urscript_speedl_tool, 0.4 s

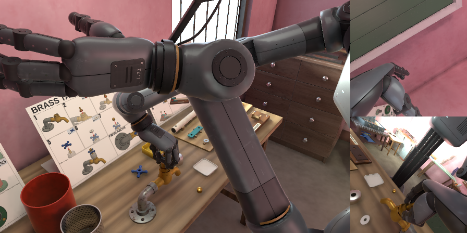R -29 585 640, -1 100 -1, 93 0 -38, 17, tips 17 29 123, 25 63 125, 6 62 125, -13 41 67. L -158 97 329, -86 -17 49, 49 2 87, 96, tips 17 13 122, 29 -106 123, 6 -107 125, -18 -107 121. Base. Camera 721, 0 55 84, 100 0 0

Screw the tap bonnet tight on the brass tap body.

speedl(in_tool([0.000, 0.002, 0.001, 0.00, -0.01, 0.26]), a=5) # right
rq_move(255) # right
set_thumb([0.004, 0.027, -0.009]) # right
set_index([-0.001, -0.012, -0.004]) # right
set_middle([0.000, -0.017, -0.007]) # right
set_ring([0.000, 0.000, -0.005]) # right
speedl(in_tool([0.000, 0.000, 0.000, 0.00, 0.00, 0.00]), a=5) # left
rq_move(0) # left
set_thumb([0.000, 0.000, 0.000]) # left
set_index([0.000, 0.000, 0.000]) # left
set_middle([0.000, 0.000, 0.000]) # left
set_ring([0.000, 0.000, 0.000]) # left
set_base([0.000, 0.000, 0.000])
